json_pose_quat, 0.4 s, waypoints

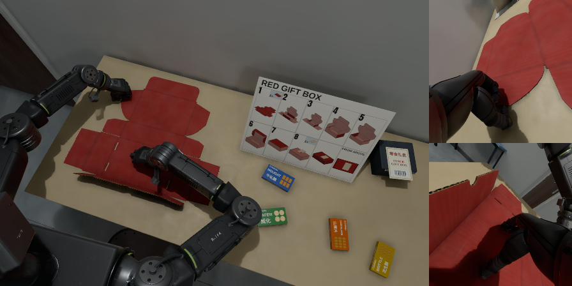R 412 -9 13, 1 4 -100, 13 99 4, 81, tips 13 -11 103, 17 89 104, 3 90 106, -10 90 102, -24 88 86. L 665 171 3, -3 5 -100, -49 87 6, 4, tips 13 -15 91, 16 -27 66, 5 -37 62, -8 -34 55, -18 -33 50. Base. Camera 140 -334 1027, 38 9 -92, 24 -97 0
{"right": {"position": [0.412, -0.009, 0.013], "rotation": [0.005, 0.066, 0.998, 0.018], "gripper": 0.081, "thumb": [0.013, -0.011, 0.103], "index": [0.017, 0.089, 0.104], "middle": [0.003, 0.090, 0.106], "ring": [-0.010, 0.090, 0.102], "little": [-0.024, 0.088, 0.086]}, "left": {"position": [0.665, 0.171, 0.003], "rotation": [0.008, 0.255, -0.967, -0.027], "gripper": 0.004, "thumb": [0.013, -0.015, 0.091], "index": [0.016, -0.027, 0.066], "middle": [0.005, -0.037, 0.062], "ring": [-0.008, -0.034, 0.055], "little": [-0.018, -0.033, 0.050]}, "base": [0.000, 0.000, 0.000]}

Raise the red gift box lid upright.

{"right": {"position": [0.412, -0.009, 0.004], "rotation": [0.001, 0.065, 0.998, 0.008], "thumb": [0.012, -0.008, 0.104], "index": [0.018, 0.089, 0.105], "middle": [0.003, 0.091, 0.106], "little": [-0.024, 0.088, 0.085]}, "left": {"position": [0.665, 0.171, -0.001], "rotation": [0.009, 0.254, -0.967, -0.027], "thumb": [0.013, -0.016, 0.090], "index": [0.017, -0.027, 0.066], "ring": [-0.009, -0.034, 0.055]}}
